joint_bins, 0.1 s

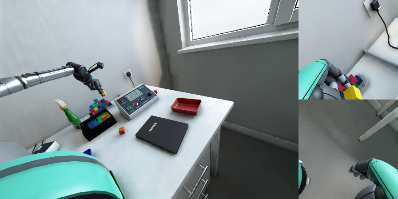R joints 51 109 -111 140 -17 -32 97, 168 -340 517, -33 0 -94, 94 0 -33, 96, tips 15 -12 123, 21 106 124, 4 106 125, -13 107 122, -28 104 102. L joints 53 127 -48 84 94 -49 47, 385 766 915, 8 8 -99, -40 -91 -11, 11, tips 15 -29 124, 15 -65 125, 6 -45 63, -10 -42 56, -22 -42 51. Torso joints 77. Base. Head 48 15. Camera 233 69 1116, 50 72 -48, 69 -67 -28

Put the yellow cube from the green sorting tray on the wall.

128 128 128 128 128 128 128 255 128 128 128 128 128 128 128 128 128 128 128 128 128 128 128 118 119 136 110 127 122 130 0 128 128 128 128 128 128 128 128 128 128 128 128 128 128 128 128 128 128 128 128 128
